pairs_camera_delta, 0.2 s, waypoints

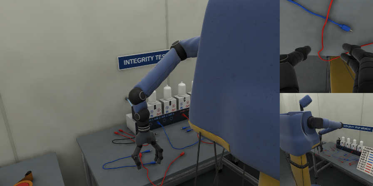R 45 364 1190, 13 97 20, 90 -20 38, 84, tips 0 -54 177, 15 52 178, -15 53 178. Base. Camera 799, -6 -94 -32

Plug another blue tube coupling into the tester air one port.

position x=-2 y=-17 z=+46 rotation rx=-1.5 ry=-20.1 rz=-6.8 grip=-26 thumb thumb_x=+0 thumb_y=+14 thumb_z=-12 index index_x=+0 index_y=-15 index_z=-14 middle middle_x=+0 middle_y=-15 middle_z=-13 | base forward=+0 left=+0 turn_left=+0.0
